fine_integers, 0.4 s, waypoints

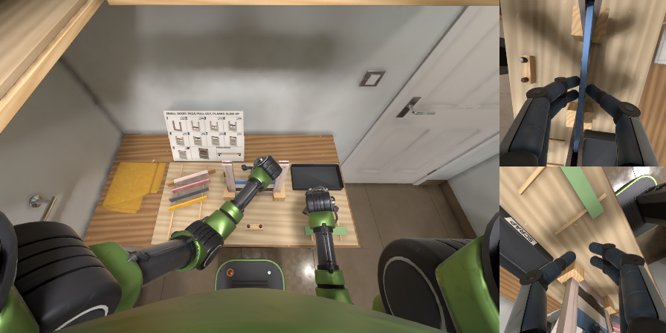R 380 -262 187, 0 0 -100, -86 51 0, 20, tips 0 -19 145, 12 18 147, -12 18 146. L 515 -24 173, -7 21 -98, 100 0 -7, 8, tips 0 13 145, 12 -12 147, -12 -13 147. Base. Head 0 60. Camera 99 -1 1042, 49 0 -87, 0 -100 0
38000,-26214,18733,15551,-27271,-51,1962,0,-1891,14514,1152,1760,14675,-1151,1802,14635,51460,-2430,17310,-20822,-20752,-1476,841,0,1317,14549,1152,-1215,14705,-1152,-1254,14657,0,0,0,1,10521

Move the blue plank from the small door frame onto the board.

37997,-26209,18735,15549,-27270,-40,1998,0,-1915,14522,1152,1792,14685,-1151,1834,14711,51341,-2578,20717,-20838,-20758,-1480,0,0,-160,13848,1152,17,14129,-1152,-24,14145,3,8,3,15,10520
